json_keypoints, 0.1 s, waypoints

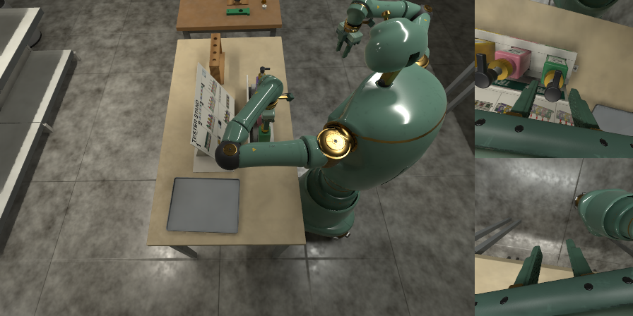R 361 -314 223, 0 0 -100, -94 35 0, 40. L 361 205 188, 2 -2 -100, -71 70 -2, 50. Base. Camera -18 704 1071, 34 -30 -89, -70 -71 -3
{"right": {"points": [361.2, -314.0, 342.7, 388.7, -324.3, 222.6, 332.8, -303.4, 222.8]}, "left": {"points": [358.8, 207.3, 308.2, 336.2, 229.8, 187.4, 385.8, 180.8, 189.1]}, "base": [0.0, 0.0, 0.000]}

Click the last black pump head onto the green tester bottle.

{"right": {"points": [361.4, -314.0, 342.4, 389.3, -324.2, 222.4, 333.2, -303.7, 222.5]}, "left": {"points": [359.8, 206.6, 318.2, 336.2, 229.0, 197.5, 386.5, 180.8, 198.9]}, "base": [0.7, 0.2, 0.001]}
